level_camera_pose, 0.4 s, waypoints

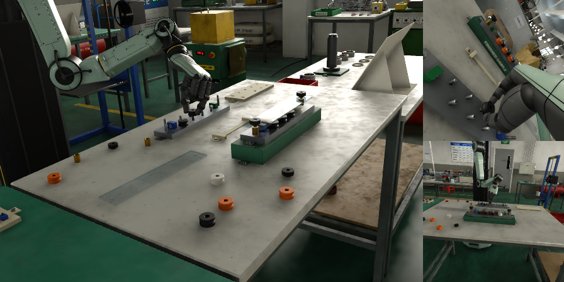R -80 381 1234, -17 94 -29, 79 -5 -61, 14, tips 19 31 149, 21 74 150, 9 54 76, -14 52 67. Base. Camera 435, -2 37 93, 100 6 0
R480595558483594471579495439014t500500500i500500500m500500500r500500500 B500500500

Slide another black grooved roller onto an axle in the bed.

R480596558483594471579495439000t501510498i501490498m500499501
